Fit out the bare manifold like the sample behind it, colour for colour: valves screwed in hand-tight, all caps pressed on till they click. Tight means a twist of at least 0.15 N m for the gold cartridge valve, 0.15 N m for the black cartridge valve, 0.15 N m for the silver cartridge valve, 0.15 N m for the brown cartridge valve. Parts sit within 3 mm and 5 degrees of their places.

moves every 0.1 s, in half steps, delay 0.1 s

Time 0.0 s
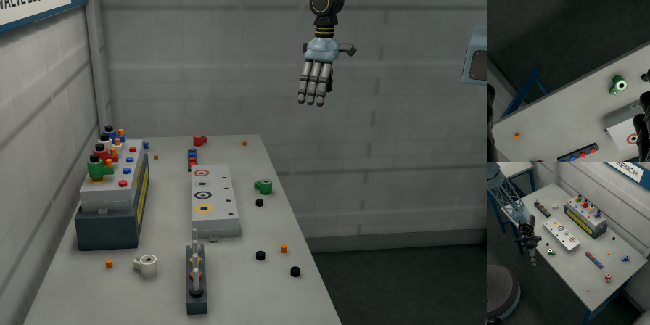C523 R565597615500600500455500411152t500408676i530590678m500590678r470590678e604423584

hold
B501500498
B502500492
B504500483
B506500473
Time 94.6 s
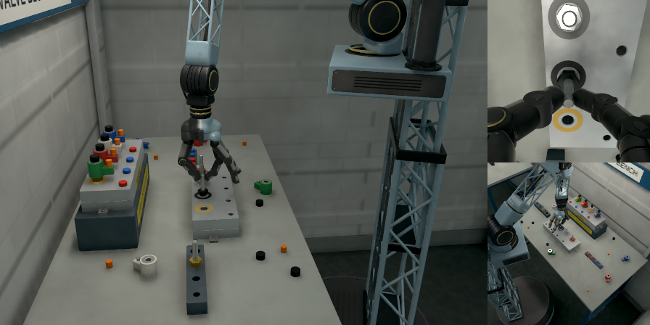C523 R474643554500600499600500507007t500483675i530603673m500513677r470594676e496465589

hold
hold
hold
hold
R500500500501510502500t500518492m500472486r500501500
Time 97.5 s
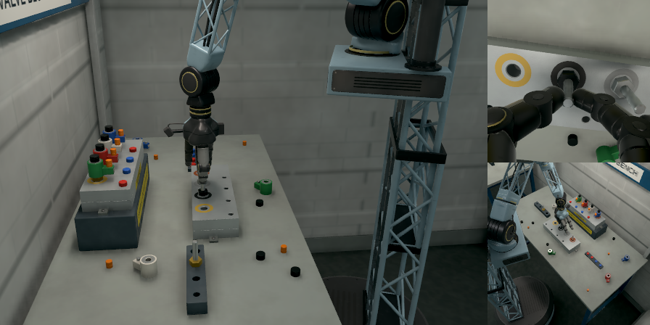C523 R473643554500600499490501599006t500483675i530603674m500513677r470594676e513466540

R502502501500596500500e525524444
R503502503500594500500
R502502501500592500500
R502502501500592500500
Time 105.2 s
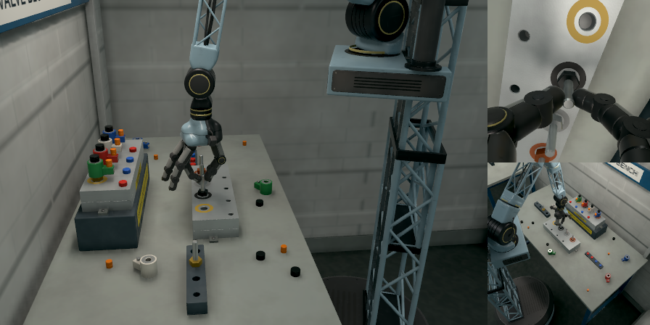C523 R474644554500600500403500475006t500484675i530595676m500513677r470602673e505463558

R499500504500616500500
R501498504500614500500e520508449
R501498504500614500500
R501498504500614500500
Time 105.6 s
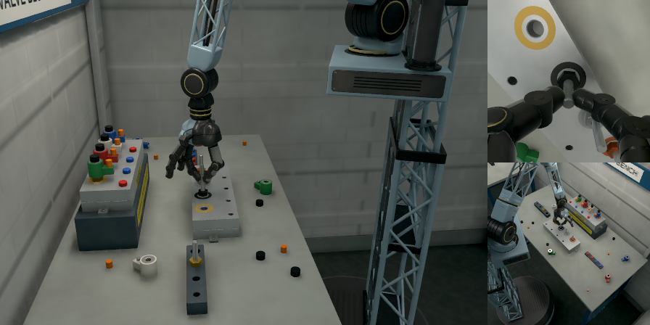C523 R473644554500600500417500556006t500484675i530594676m500513677r470596675e509464549

R503498503499612498500
R503500503499608498500
R503500503500604500500
R505500503500598500500e527520445
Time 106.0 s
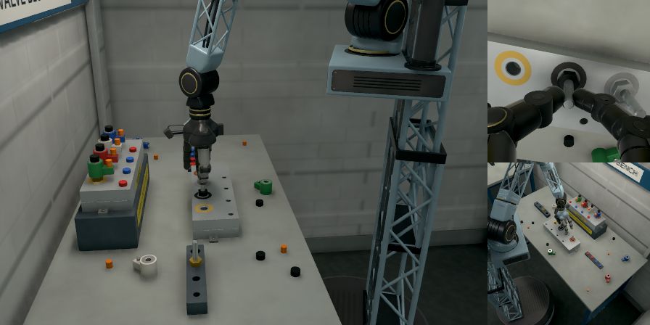C523 R473644554500600499485501599006t500484675i530594676m500513677r470596675e513467538

R505500503500594500500
R504500501501592498500
R504500501499592498500
R504500499500590500500
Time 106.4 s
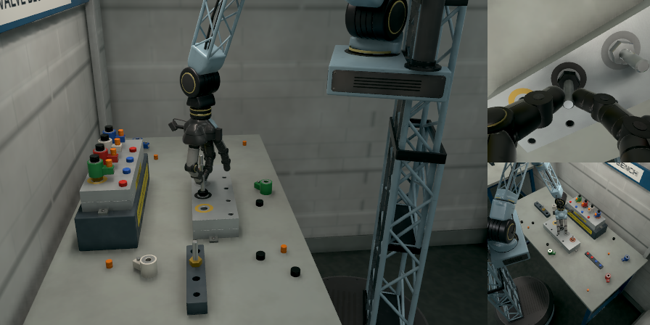C523 R473644554500600499553501585006t500484675i530594676m500513677r470596675e518471528

R504500499500588500500e521518463
R503498497500586500500
R503498497500584500500t500519491m500472485r500499501
R501498498499566498500t500509496m500486494r500499500
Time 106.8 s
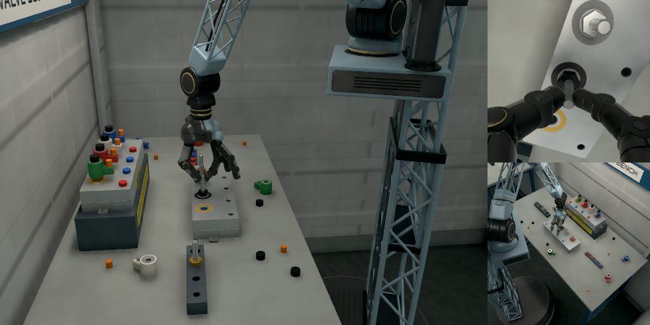C523 R474644555500600500594501535006t500484675i530594676m500513677r470596675e522475521

R501498498500538500500t500499500m500499500r500500499
R501498498500516500500m500501500r500501500e506504490
Rt500499500r500501500
hold
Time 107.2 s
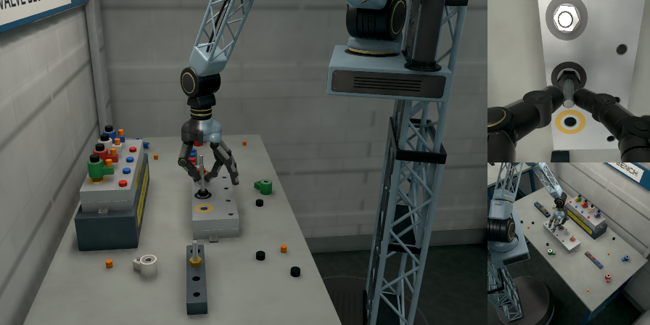C523 R474643554500600500600500502010t500482676i530594676m500515678r470595675e524477518

Rt500499499m500501499
Rt500497499m500503499
hold
Rt500497500m500502500
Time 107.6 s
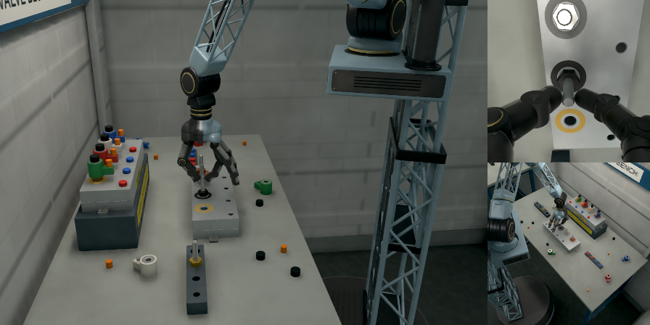C523 R474643554500600500600500502014t500480675i530594676m500517677r470596676e524477517

R500500500500494500500i500511494m500501501r500511494
R500500500500484500500t500499501i500517491m500501501r500517491
R501500502500462500500t500499501i500517491m500502501r500517490
R501500502500436500500i500516490r500516489e491488519
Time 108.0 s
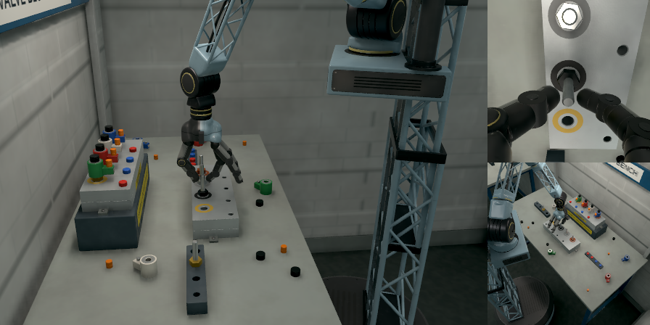C523 R474644554500600500599500511018t500478675i530606670m500519677r470608670e524476518

R500498500500418500500i500514489r500513490
R500498500500412500500i500511491r500510492
R500500500500412500500i500507494r500506495e481482532
R499500502500412500500i500504497
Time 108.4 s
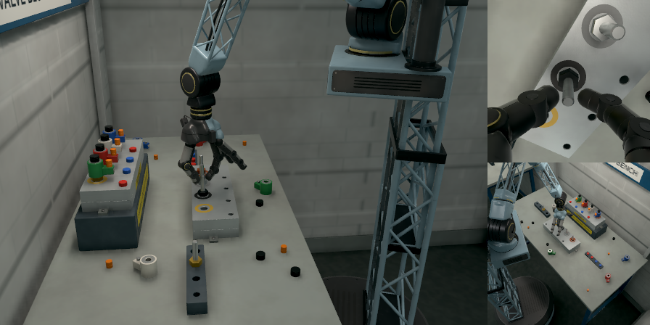C523 R474644554500600500576500564019t500477676i530622659m500520678r470622659e521473523

R500500500500410500500e481484536
R500500500498410501500
R500500500500406500500
R500498500500404500500e480482542
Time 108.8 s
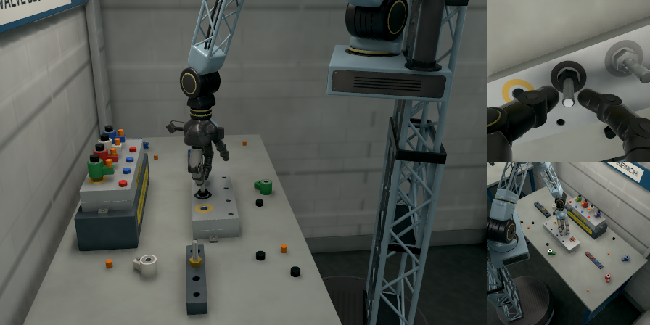C523 R474644554500600500520500598019t500477676i530625657m500520678r470624657e517470531

R502500499500400500500
R500500500500396500500
R499500502500392500500
R500498500500388500500
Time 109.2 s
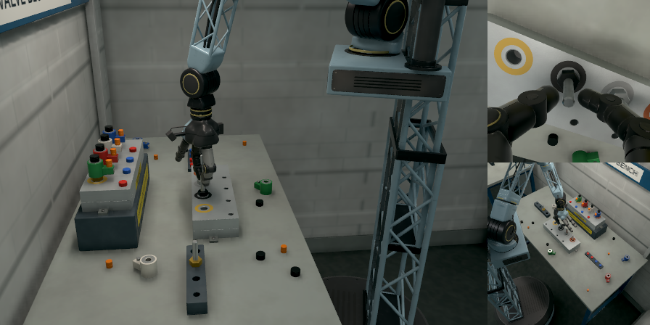C523 R473644554500600500448500585019t500477676i530625657m500520678r470624657e512466541

R500500500499388498500
R500500500499388498500
R500500500500388500500
R500498500498386501500
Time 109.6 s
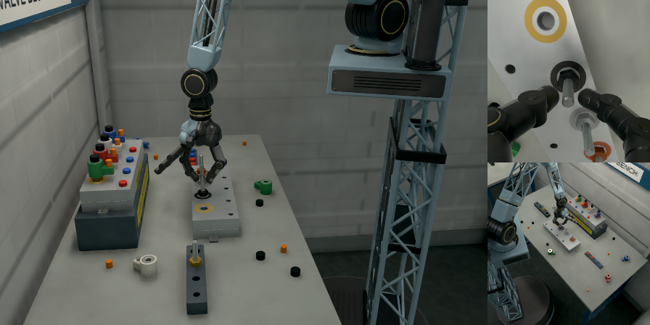C523 R473644554500600500402500518019t500477676i530625657m500520678r470624657e507464552

R500498500498386501500
R500500500500388500500
R502500499500388500500
R502500499500388500500
